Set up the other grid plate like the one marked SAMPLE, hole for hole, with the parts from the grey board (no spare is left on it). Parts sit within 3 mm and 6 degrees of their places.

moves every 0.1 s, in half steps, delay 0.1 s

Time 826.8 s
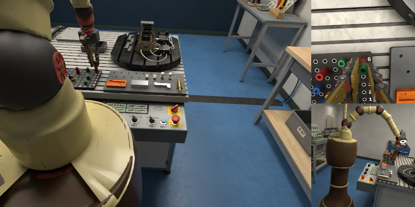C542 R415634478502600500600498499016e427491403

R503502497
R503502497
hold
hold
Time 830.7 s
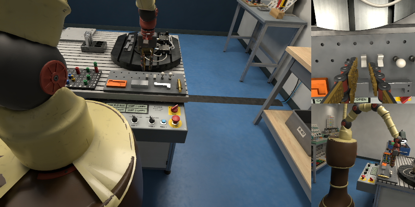C542 R489631468501600500600499500023e468486397

R499520497
R499516497
R497514497
R497512497
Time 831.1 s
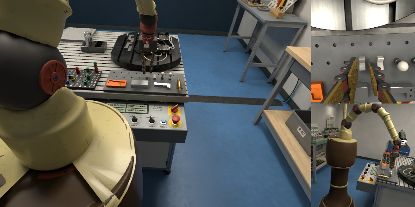C542 R490636468501600500600499500023e468489399

R499508497
R499506497
R499502497
R497500497
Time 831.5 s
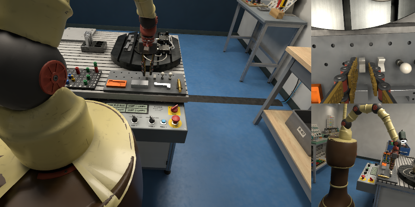C542 R490638467501600500600499500023e469491400

hold
hold
R499496497
hold
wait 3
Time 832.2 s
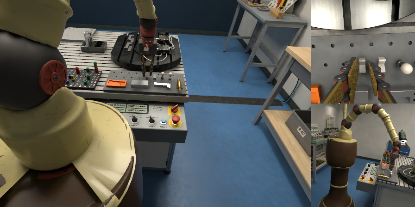C542 R490639467501600500600499500023e469491400

R495496496
hold
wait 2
R499498497
R499504497
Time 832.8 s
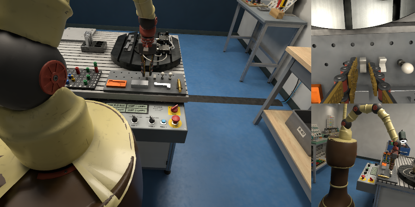C542 R489639467501600500600499500023e468491400

R500510496502502501500
R500514496
R500514496
R499512497
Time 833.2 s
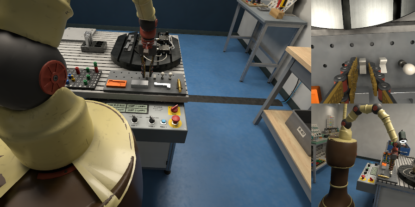C542 R489641467501600500600499499023e469492400

R497508497
R497506497
R497502497
R499500497
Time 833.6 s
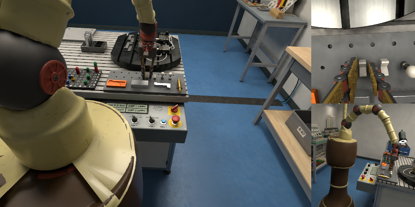C542 R489644467501600500600499499023e469494401

hold
R499498497
hold
hold
R499496497500500500477
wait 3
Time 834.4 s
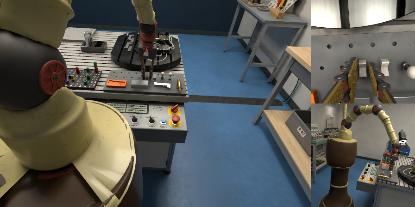C542 R489644467501600500600499499023e469494401

hold
hold
hold
hold
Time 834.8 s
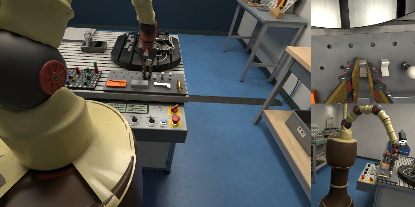C542 R489644467501600500600499499013e469494401

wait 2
R499490497
R499482497
R499466497
R499452497
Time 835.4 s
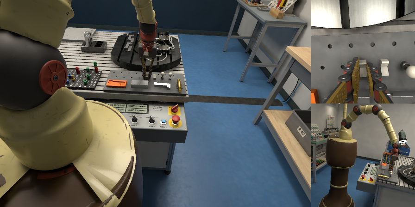C542 R489643467500600500600500499013e469494401

R499436497
R492428499
R472434499498500499500
R446450499
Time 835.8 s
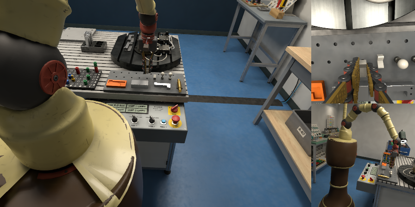C542 R489632467501600501600499499013e468486397

R418472500
R395486502
R386496504
R387496507
